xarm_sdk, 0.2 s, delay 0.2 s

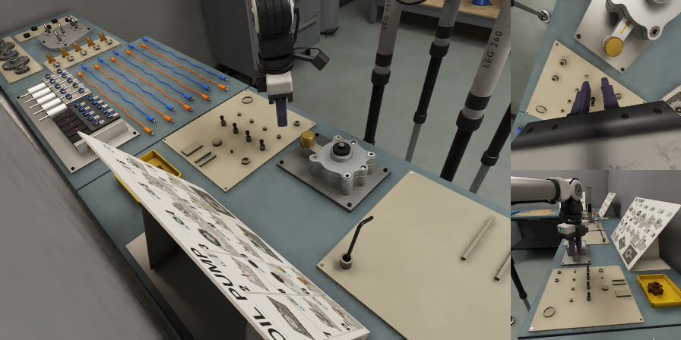R 614 9 83, 0 0 -100, 50 87 0, 21. Base. Camera 923 521 527, -28 -65 -71, -85 51 -13
arm.set_servo_cartesian([614.2, 9.5, 83.1, -180.0, -0.2, 150.0])
arm.set_gripper_position(166)
base.move(0.0, 0.0, 0.0)

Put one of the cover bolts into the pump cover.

arm.set_servo_cartesian([666.2, -49.9, 66.6, -179.8, 0.2, 149.9])
